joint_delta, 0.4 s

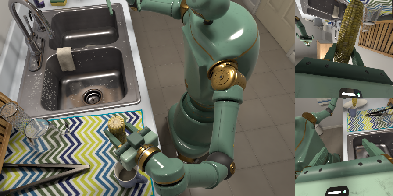R joints 92 37 -24 103 -97 116 -58, 450 -129 464, -8 85 -52, 99 10 2, 110. L joints 57 62 7 88 -91 98 108, 545 400 426, 54 -81 -21, 84 54 7, 45. Torso joints 206. Camera 504 691 976, -10 -57 -82, -98 18 0

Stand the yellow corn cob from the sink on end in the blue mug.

R501500500500500501500500 L499538500356541575387490
